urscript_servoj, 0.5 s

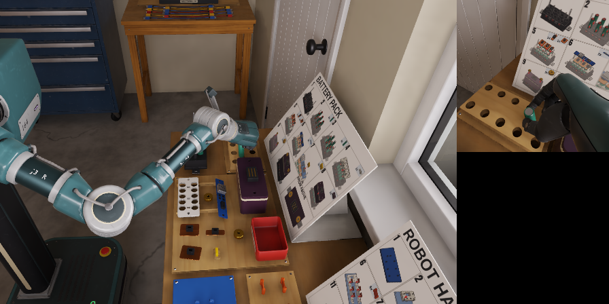R joints 62 20 -60 80 53 -55 49, 666 83 86, -4 48 -88, 98 18 5, 6, tips 15 32 124, 15 62 125, 6 44 69, -10 41 61, -21 40 55. Torso joints 596. Camera 563 -749 758, 6 75 -65, 100 -6 2
servoj([1.0849, 0.3542, -1.0449, 1.3923, 0.9267, -0.9627, 0.8609])
rq_move(240)
set_thumb([0.015, 0.032, 0.124])
set_index([0.015, 0.062, 0.125])
set_middle([0.006, 0.044, 0.069])
set_ring([-0.010, 0.041, 0.061])
set_little([-0.021, 0.040, 0.055])
set_torso([0.596])

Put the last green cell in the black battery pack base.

servoj([0.9818, 0.4111, -0.9392, 1.3782, 1.1278, -0.8058, 0.7451])
rq_move(255)
set_thumb([0.015, 0.036, 0.123])
set_index([0.015, 0.059, 0.124])
